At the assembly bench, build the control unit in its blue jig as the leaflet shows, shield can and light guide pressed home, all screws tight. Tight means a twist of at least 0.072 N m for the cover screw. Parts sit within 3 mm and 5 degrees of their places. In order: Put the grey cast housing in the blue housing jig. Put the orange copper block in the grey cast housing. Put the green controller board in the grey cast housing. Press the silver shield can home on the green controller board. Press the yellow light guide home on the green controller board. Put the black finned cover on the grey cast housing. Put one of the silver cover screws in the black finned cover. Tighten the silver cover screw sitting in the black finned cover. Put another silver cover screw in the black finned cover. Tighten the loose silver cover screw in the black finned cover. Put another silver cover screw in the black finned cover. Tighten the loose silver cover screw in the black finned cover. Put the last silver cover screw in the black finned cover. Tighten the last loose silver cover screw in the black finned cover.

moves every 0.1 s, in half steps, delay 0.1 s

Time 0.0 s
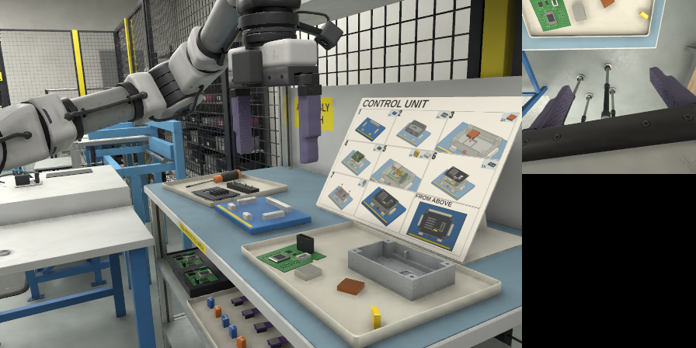C512 R505522373500600500562500422110e461499444

hold
B505499501
B516496503
B531493506
B545490509
B554488511
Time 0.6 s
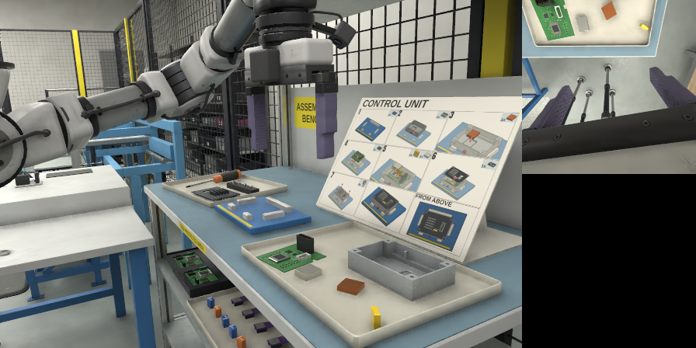C512 R514521380501600500563500423110e470499450

B557487511
B553488510
B544490509
B531493507
B515497504
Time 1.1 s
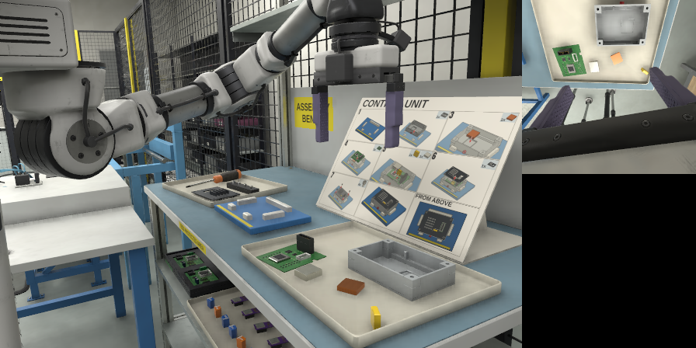C512 R537522398500600500566500425110e490499466

hold
hold
hold
hold
hold
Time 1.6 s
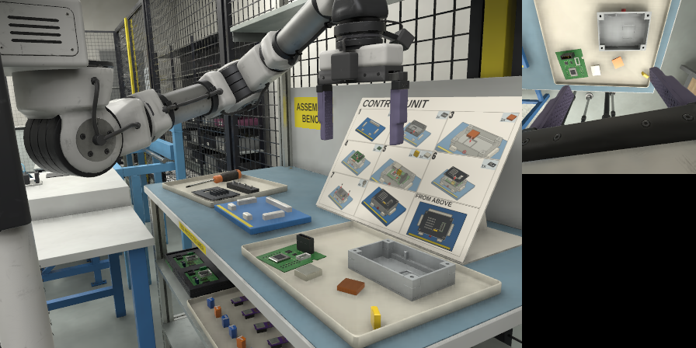C512 R537522398500600500566500425110e490499466

hold
R504510498500486500500e492484503
R512524497500470500500e481462504
R520544498500446500500e476446502
R526558497500428500500e484462500
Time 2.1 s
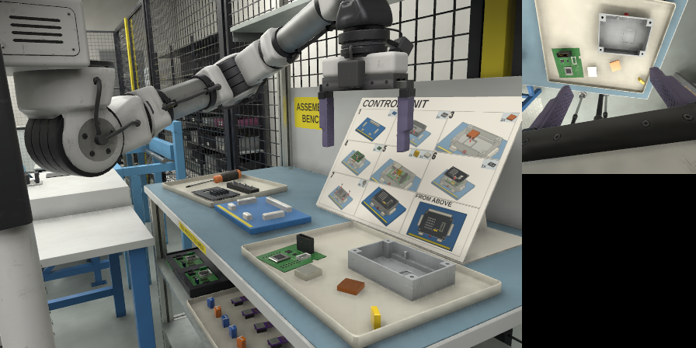C512 R539527398500600500581500441110e487492467

R532570497500412500500
R537576496500404500500
R537576494500400498500
R535570491500402498500
R529568495498420498500
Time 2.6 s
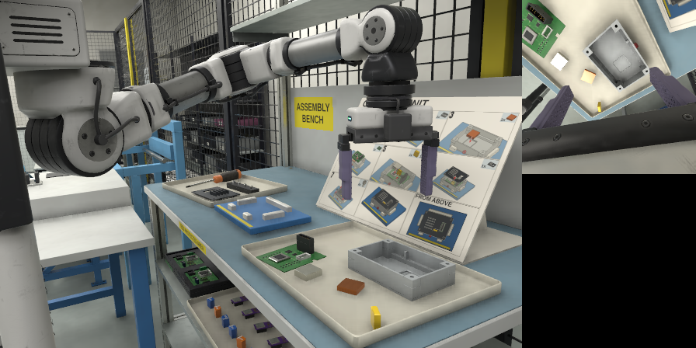C512 R549546396500600501597500523110e490491464

R522568498498442498500
R514564499500470500500
R508554499500490500500
R502542496
R500532498
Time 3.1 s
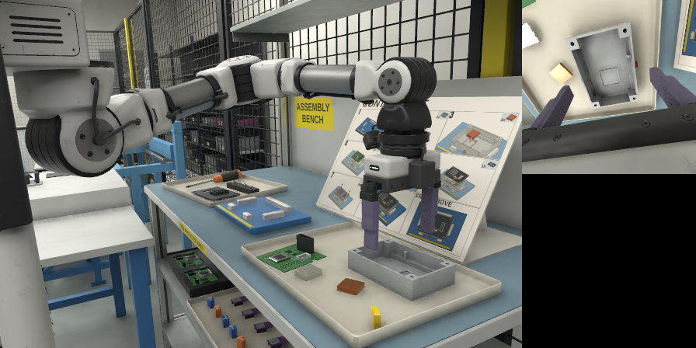C512 R552561396500600500587500549110e493497464

R498520498
hold
hold
hold
hold
R500510500
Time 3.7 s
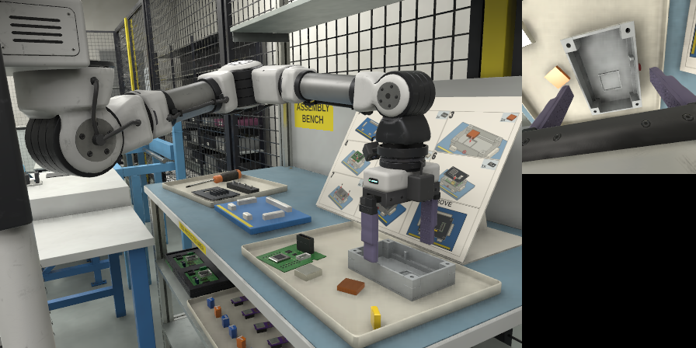C512 R552564395500600500587500549110e493498464

R498518500
R498522502
R498518502500500500470
R500510500
R500504500
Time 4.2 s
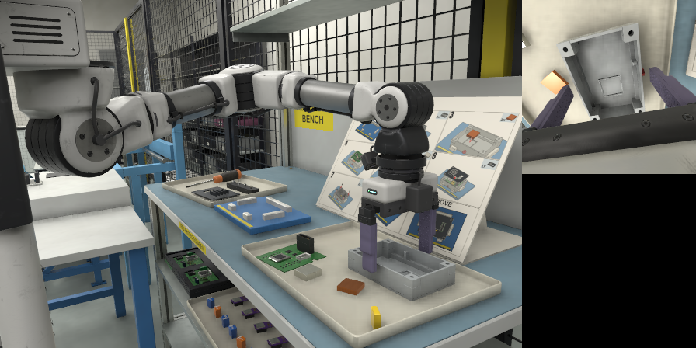C512 R552568396500600500587500549110e493500464

hold
hold
hold
hold
hold
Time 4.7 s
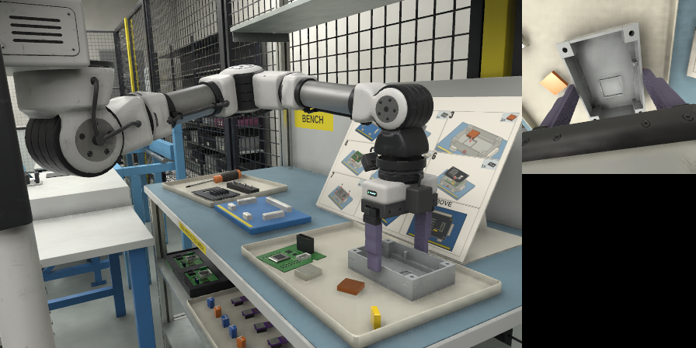C512 R551568396500600500587500549090e493500464

R500484500
R498464502
R493444513
R485434527500496500500
R478450536500472500500
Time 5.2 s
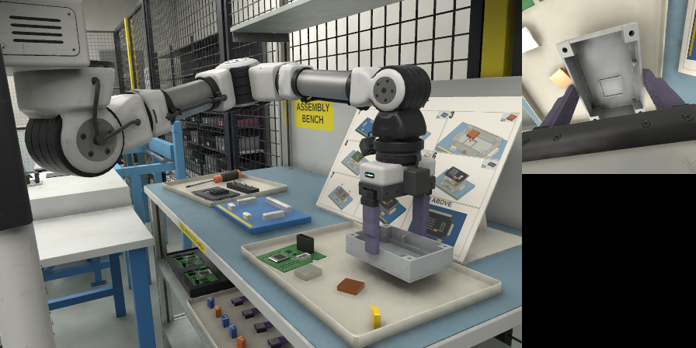C512 R550558399500600500587500550090e490495466

R472474541500442500500
R460488562500418500500
R447488585500406500500
R438488596500400500500
R436488594500400502500e396476540
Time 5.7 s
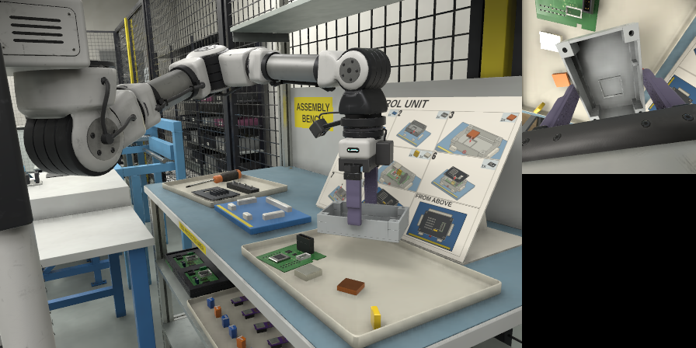C512 R538554417500600500531500595090e470487476

R439490590500400502500e400500538
R441492589500400500500e402512533
R441494593500400500500e395500524
R436490596500400502500e390482511
R434488600500398502500e393494508
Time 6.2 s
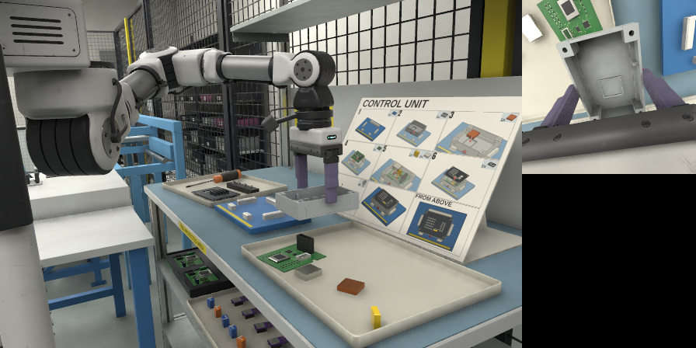C512 R522551442500600499443500582090e442486483

R436490598502400500500e399512506
R438490596502400500500e404506499
R443490593500400500500e413488487
R443488593500400502500e421482482
R443492591500402502500e429510489
